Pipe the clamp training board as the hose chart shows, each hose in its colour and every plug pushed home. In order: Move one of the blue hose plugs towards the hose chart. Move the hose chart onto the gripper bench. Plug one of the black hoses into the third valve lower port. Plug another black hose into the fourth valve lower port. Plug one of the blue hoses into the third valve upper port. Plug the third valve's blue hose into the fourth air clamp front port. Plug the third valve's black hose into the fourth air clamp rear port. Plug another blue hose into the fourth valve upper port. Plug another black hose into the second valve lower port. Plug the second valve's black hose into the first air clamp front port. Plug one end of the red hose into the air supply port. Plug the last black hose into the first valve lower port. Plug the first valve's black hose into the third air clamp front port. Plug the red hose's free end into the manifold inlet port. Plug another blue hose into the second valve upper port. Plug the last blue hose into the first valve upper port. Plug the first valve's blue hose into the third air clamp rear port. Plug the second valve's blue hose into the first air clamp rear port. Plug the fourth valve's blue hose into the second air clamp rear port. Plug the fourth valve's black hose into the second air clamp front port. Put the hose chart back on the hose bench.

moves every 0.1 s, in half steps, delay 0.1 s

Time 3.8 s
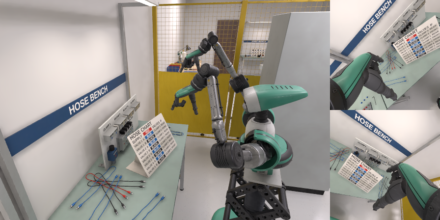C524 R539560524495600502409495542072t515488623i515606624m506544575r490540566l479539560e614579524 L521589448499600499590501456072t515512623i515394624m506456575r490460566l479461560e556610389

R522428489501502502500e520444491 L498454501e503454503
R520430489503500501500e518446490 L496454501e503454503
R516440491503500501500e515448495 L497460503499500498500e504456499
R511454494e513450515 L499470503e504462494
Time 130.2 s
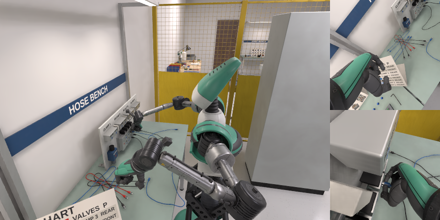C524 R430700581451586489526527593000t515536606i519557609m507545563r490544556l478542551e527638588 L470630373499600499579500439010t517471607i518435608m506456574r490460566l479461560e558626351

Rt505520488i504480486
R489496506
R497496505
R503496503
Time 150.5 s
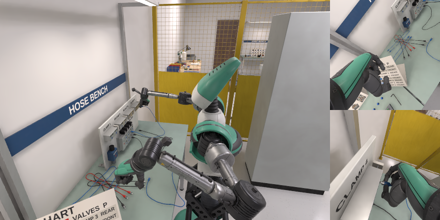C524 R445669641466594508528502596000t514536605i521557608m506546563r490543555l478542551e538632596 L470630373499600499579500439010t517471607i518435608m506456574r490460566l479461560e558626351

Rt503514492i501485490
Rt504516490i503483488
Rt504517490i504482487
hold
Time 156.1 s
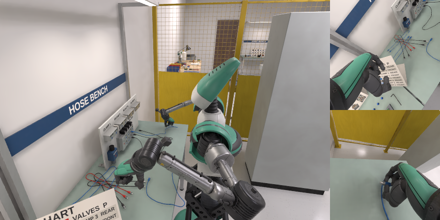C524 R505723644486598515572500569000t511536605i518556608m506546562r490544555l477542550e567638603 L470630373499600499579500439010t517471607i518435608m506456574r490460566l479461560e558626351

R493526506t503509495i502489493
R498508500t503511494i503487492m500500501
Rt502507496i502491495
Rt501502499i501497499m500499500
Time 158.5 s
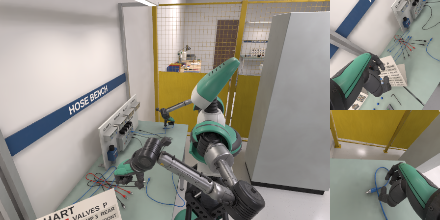C524 R507718642486598515572500569011t517529606i517565608m506544574r490541566l479539559e570634604 L470630373500600499579500439010t517471607i518435608m506456574r490460566l479461560e558626351

R498502500
hold
hold
hold
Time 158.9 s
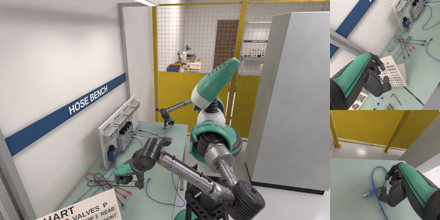C524 R506718642486598515572500569011t517529606i517565608m506544574r490541566l479539559e570635604 L470630373499600499579500439010t517471607i518435608m506456574r490460566l479461560e558626351

hold
R496502501502488500500
R490506502502474500500
R486508501500466500500
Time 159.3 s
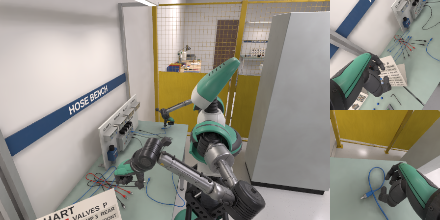C524 R505719642485598514566499575011t517529606i517565608m506544574r490541566l479539559e571634604 L470630373499600499579500439010t517471607i518435608m506456574r490460566l479461560e558626351

R484508499500466500500
R486508501500466500500
R486508501500466500500
R486506501500466500500
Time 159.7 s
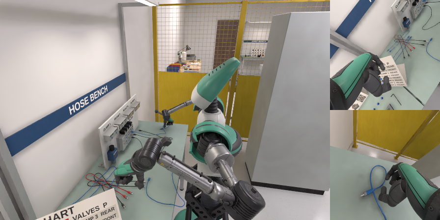C524 R502721642483598510546499589011t517529606i517565608m506544574r490541566l479539559e573633604 L470630373499600499579500439010t517471607i518435608m506456574r490460566l479461560e558626351

R484504501500466502500
R486500503500466502500
R486500501500466500500
R485500499500466500500
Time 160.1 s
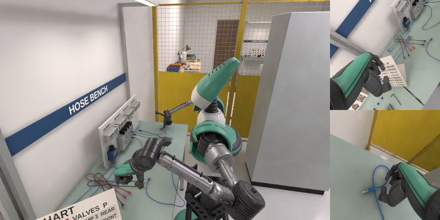C524 R499721642481598506524499597011t517529606i517565608m506544574r490541566l479539559e576632604 L470630373499600499579500439010t517471607i518435608m506456574r490460566l479461560e558626351

R484500501500466502500
R484508501500466502500
R486518501500468500500
R492516502500480500500
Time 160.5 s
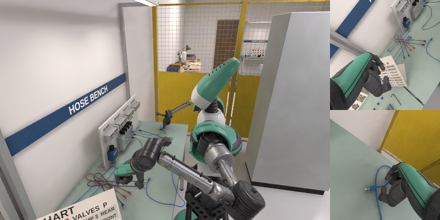C524 R496723642480598501500499600011t517529606i517565608m506544574r490541566l479539559e577631604 L470630373499600499579500439010t517471607i518435608m506456574r490460566l479461560e558626351

hold
hold
hold
hold
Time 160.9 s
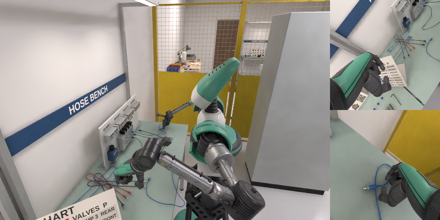C524 R495724642479598500497499600011t517529606i517565608m506544574r490541566l479539559e577631604 L470630373499600499579500439010t517471607i518435608m506456574r490460566l479461560e558626351

hold
hold
R500480498
R503460497
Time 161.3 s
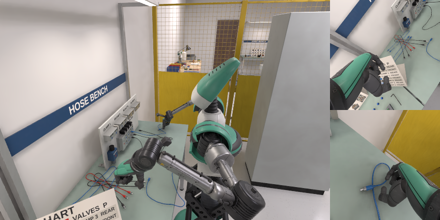C524 R495723642479598500497499600011t517529606i517565608m506544574r490541566l479539559e578631604 L470630373500600499579500439010t517471607i518435608m506456574r490460566l479461560e558626351

R516448499
R531450500
R525468501
R510488500
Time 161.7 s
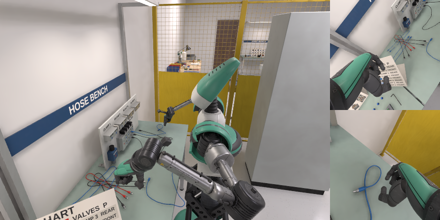C524 R500714642479598501497499600011t517529606i517565608m506544574r490541566l479539559e584625604 L470630373499600499579500439010t517471607i518435608m506456574r490460566l479461560e558626351

hold
hold
hold
hold
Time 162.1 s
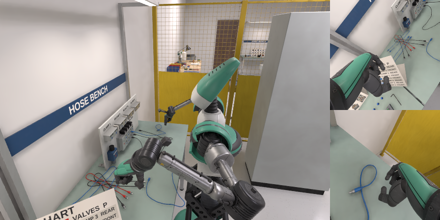C524 R500714642479598500497499600011t517529606i517565608m506544574r490541566l479539559e584625604 L469630373500600499579500439010t517471607i518435608m506456574r490460566l479461560e558626351

hold
hold
hold
hold
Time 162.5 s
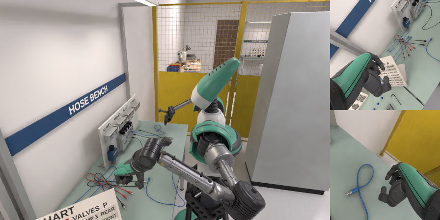C524 R500714642479598500497499600011t517529606i517565608m506544574r490541566l479539559e584625604 L470630373499600499579500439010t517471607i518435608m506456574r490460566l479461560e558626351

hold
hold
hold
hold
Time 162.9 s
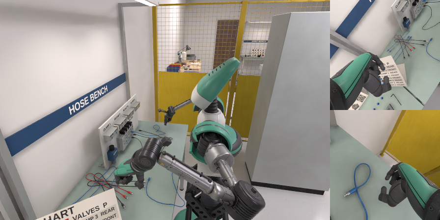C524 R500714642479598500497499600011t517529606i517565608m506544574r490541566l479539559e584625604 L470630373499600499579500439010t517471607i518435608m506456574r490460566l479461560e558626351

hold
hold
hold
hold
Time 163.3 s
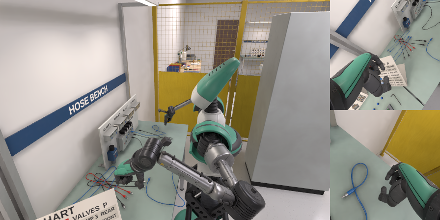C524 R500714642479598500497499600011t517529606i517565608m506544574r490541566l479539559e584625604 L470630373499600499579500439010t517471607i518435608m506456574r490460566l479461560e558626351

hold
hold
hold
hold
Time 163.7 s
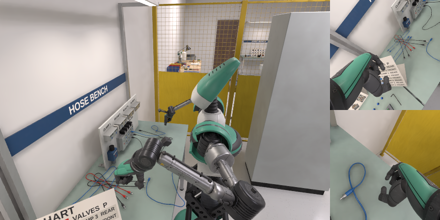C524 R500714642479598500497499600011t517529606i517565608m506544574r490541566l479539559e584625604 L470630373499600499579500439010t517471607i518435608m506456574r490460566l479461560e558626351

hold
hold
hold
hold
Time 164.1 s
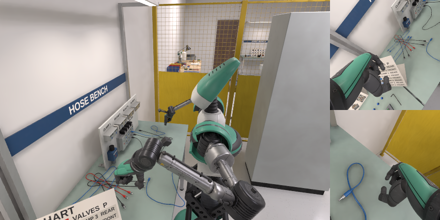C524 R500714642479598500497499600011t517529606i517565608m506544574r490541566l479539559e584625604 L470630373499600499579500439010t517471607i518435608m506456574r490460566l479461560e558626351

hold
hold
hold
hold
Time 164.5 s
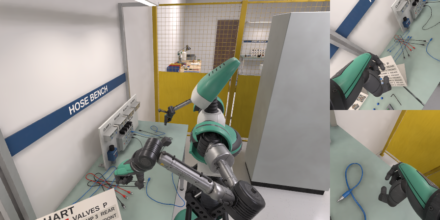C524 R500714642479598500497499600011t517529606i517565608m506544574r490541566l479539559e584625604 L470630373499600499579500439010t517471607i518435608m506456574r490460566l479461560e558626351

hold
hold
hold
hold
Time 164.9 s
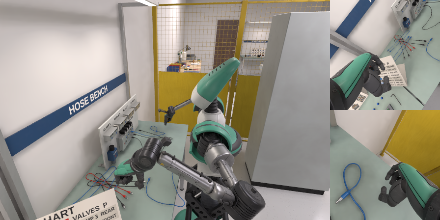C524 R500714642479598500497499600011t517529606i517565608m506544574r490541566l479539559e584625604 L470630373499600499579500439010t517471607i518435608m506456574r490460566l479461560e558626351

hold
hold
hold
hold
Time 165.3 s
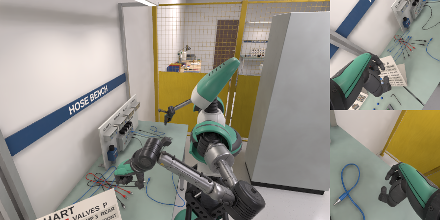C524 R500714642479598500497499600011t517529606i517565608m506544574r490541566l479539559e584625604 L470630373499600499579500439010t517471607i518435608m506456574r490460566l479461560e558626351

hold
hold
hold
hold
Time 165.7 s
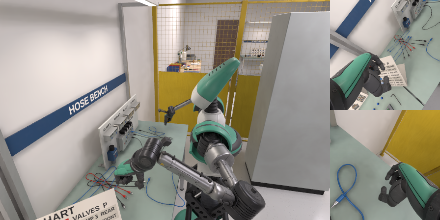C524 R500714642479598500497499600011t517529606i517565608m506544574r490541566l479539559e584625604 L470630373499600499579500439010t517471607i518435608m506456574r490460566l479461560e558626351

hold
hold
hold
hold
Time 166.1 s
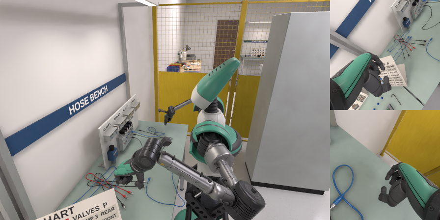C524 R500714642479598500497499600011t517529606i517565608m506544574r490541566l479539559e584625604 L470630373499600499579500439010t517471607i518435608m506456574r490460566l479461560e558626351

hold
hold
hold
hold
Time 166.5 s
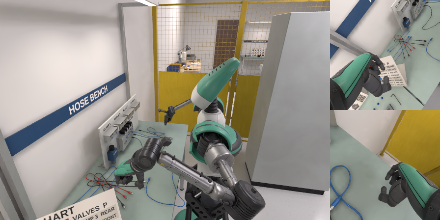C524 R500714642479598500497499600011t517529606i517565608m506544574r490541566l479539559e584625604 L470630373499600499579500439010t517471607i518435608m506456574r490460566l479461560e558626351

hold
hold
hold
hold
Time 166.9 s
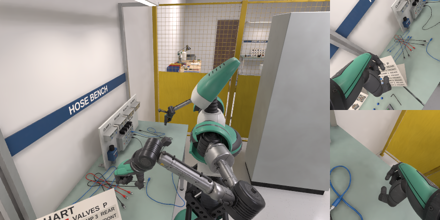C524 R500714642479598500497499600011t517529606i517565608m506544574r490541566l479539559e584625604 L470630373499600499579500439010t517471607i518435608m506456574r490460566l479461560e558626351

hold
hold
hold
hold
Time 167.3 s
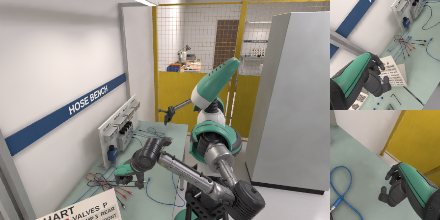C524 R500714642479598500497499600011t517529606i517565608m506544574r490541566l479539559e584625604 L470630373499600499579500439010t517471607i518435608m506456574r490460566l479461560e558626351

hold
hold
hold
hold
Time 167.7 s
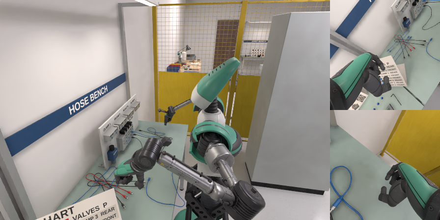C524 R500714642479598500497499600011t517529606i517565608m506544574r490541566l479539559e584625604 L470630373499600499579500439010t517471607i518435608m506456574r490460566l479461560e558626351

hold
hold
hold
hold
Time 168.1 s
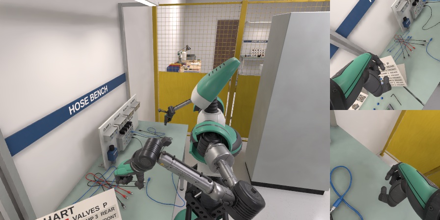C524 R500714642479598500497499600011t517529606i517565608m506544574r490541566l479539559e584625604 L470630373499600499579500439010t517471607i518435608m506456574r490460566l479461560e558626351

hold
hold
hold
hold
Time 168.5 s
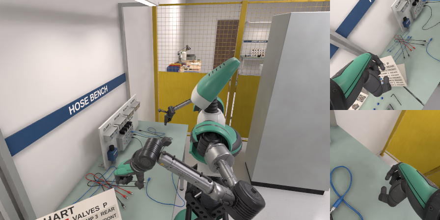C524 R500714642479598500497499600011t517529606i517565608m506544574r490541566l479539559e584625604 L470630373499600499579500439010t517471607i518435608m506456574r490460566l479461560e558626351

R498490500499496496500
R496482499496490493500
R491478498491480486500
R489480496485472479500
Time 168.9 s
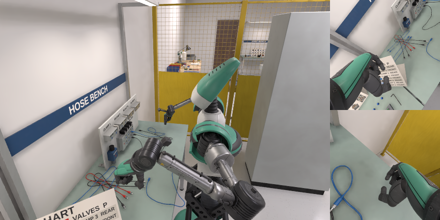C524 R499711642485599496490502599011t517529606i517565608m506544574r490541566l479539559e584624604 L470630373499600499579500439010t517471607i518435608m506456574r490460566l479461560e558626351

R482482494480462476500
R475484489479452476500
R468488484477446480500
R467492480477444487500
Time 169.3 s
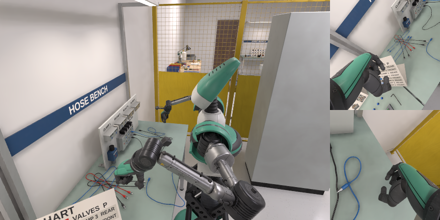C524 R495708639505598480462520590011t517529606i517565608m506544574r490541566l479539559e580627604 L470630373499600499579500439010t517471607i518435608m506456574r490460566l479461560e558626351

R466498476478444492500
R466502475481442498500
R466506473485440505500
R464510473486440511500
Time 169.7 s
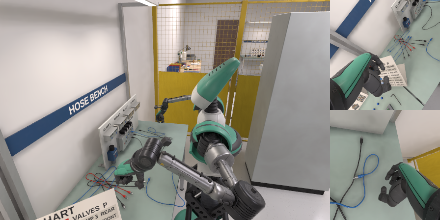C524 R489708633517594471430532564011t517529606i517565608m506544574r490541566l479539559e574630605 L470630373499600499579500439010t517471607i518435608m506456574r490460566l479461560e558626351

R466514473489442517500
R468516472492444522500
R472520475498446529500
R477522478503450532500
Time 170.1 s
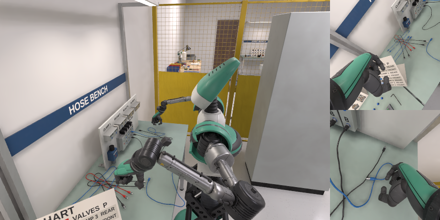C524 R482711628515595472407523529011t517529606i517565608m506544574r490541566l479539559e571634604 L469630373499600499579500439010t517471607i518435608m506456574r490460566l479461560e558626351

R482522483505458532500
R487522486506466529500
R492524491507476523500e498504500
R495526495505484515500
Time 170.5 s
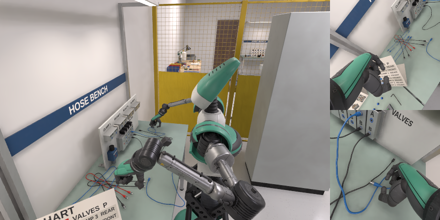C524 R478716625502598479400503505011t517529606i517565608m506544574r490541566l479539559e571636604 L470630373499600499579500439010t517471607i518435608m506456574r490460566l479461560e558626351

R498516498
hold
R500500500500500502500
hold
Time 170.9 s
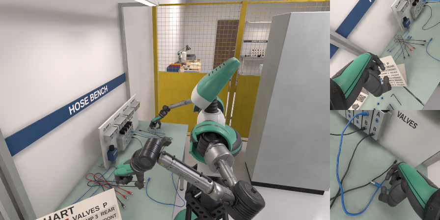C524 R478718625499598480400499502011t517529606i517565608m506544574r490541566l479539559e570636604 L470630373499600499579500439010t517471607i518435608m506456574r490460566l479461560e558626351

hold
R501510494
R499520486
R499526478500502498500
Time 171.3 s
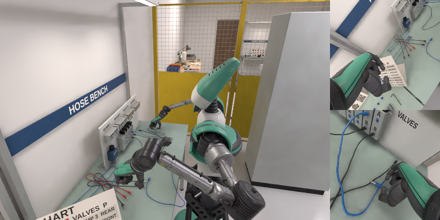C524 R478720624499598480400499502011t517529606i517565608m506544574r490541566l479539559e570637604 L470630373499600499579500439010t517471607i518435608m506456574r490460566l479461560e558626351

R500526480
R501528485
R501528496
R500520500
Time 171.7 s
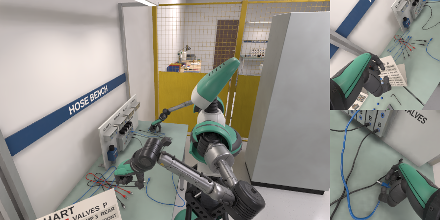C524 R478726621499598480400500503011t517529606i517565608m506544574r490541566l479539559e569639603 L470630373499600499579500439010t517471607i518435608m506456574r490460566l479461560e558626351

R500510500
R500504500
hold
Rt500503500i500497500
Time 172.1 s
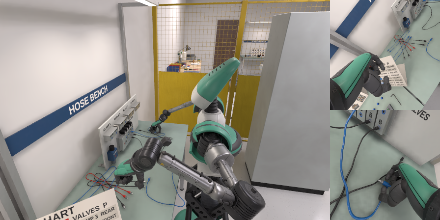C524 R478727621499598480400500503011t517529606i517565608m506544574r490541566l479539559e569640603 L470630373499600499579500439010t517471607i518435608m506456574r490460566l479461560e558626351

Rt500505500i501495500
Ri501495500
Ri501495500
Ri500495500
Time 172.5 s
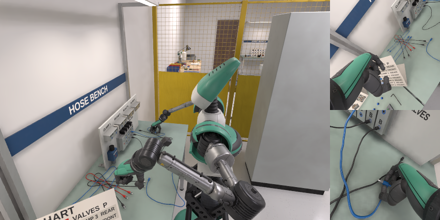C524 R478727621499598480400500503004t518533606i518560608m506544574r490541566l479539559e569639603 L470630373499600499579500439010t517471607i518435608m506456574r490460566l479461560e558626351

Rt500502500i500495500
Rt500501500i500499500
Rt501507497i502492496m500500499r500500499l500500499
R500500500t502515492i503485491m500500497r500500497l500500497
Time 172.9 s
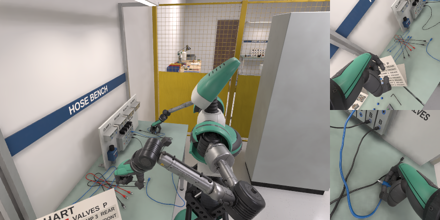C524 R478727621499598480400500503002t518534606i519557608m506544574r490541565l479539559e569640603 L470630373499600499579500439010t517471607i518435608m506456574r490460566l479461560e558626351

R500492500t502520488i504481487
R500480500t502520488i503481487m500500497r500500497l501500497
R498462500m500500497r500500497l501501498
R498448500m500500497l501501498
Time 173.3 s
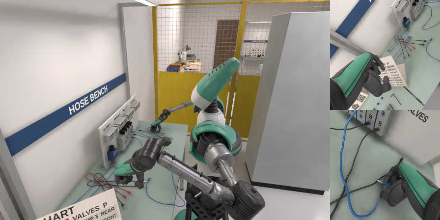C524 R478724621499598480400500503000t517535605i519555608m506544570r490540561l479540556e570638604 L470630373500600499579500439010t517471607i518435608m506456574r490460566l479461560e558626351

R498434500m500500497r500500497l500500498
R500432502
R500454500m500500497r500501497l500500498
R500480500498500500500
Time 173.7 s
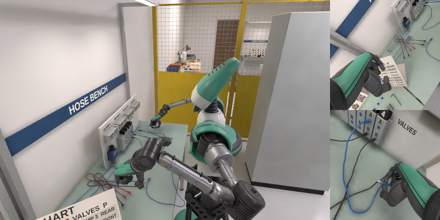C524 R478712621499598480400500503000t517535606i519556608m506544566r490541558l479540553e574633604 L470630373499600499579500439010t517471607i518435608m506456574r490460566l479461560e558626351

R500498500m500500497l500501498
Rr499501499
hold
R500496500m500501499r500501499l500501499
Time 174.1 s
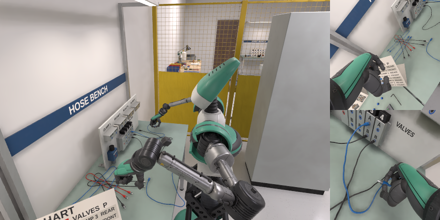C524 R477712621499598479400500503000t517535606i519556608m506544564r490542557l478541552e574633604 L470630373500600499579500439010t517471607i518435608m506456574r490460566l479461560e558626351

R498480500498502498500
R497462505495506495500
R492444510489514488500
R486432513486526484500
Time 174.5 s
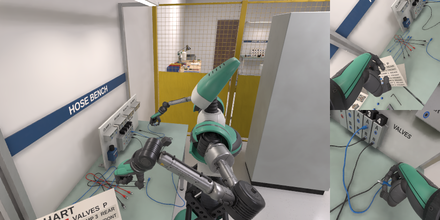C524 R477705622502597475400504507000t517535606i519556608m506545563r490542556l478542551e574631605 L470630373499600499579500439010t517471607i518435608m506456574r490460566l479461560e558626351

R477424519486538484500
R472424524488548484500
R470430525489554488500
R474438522492556493500
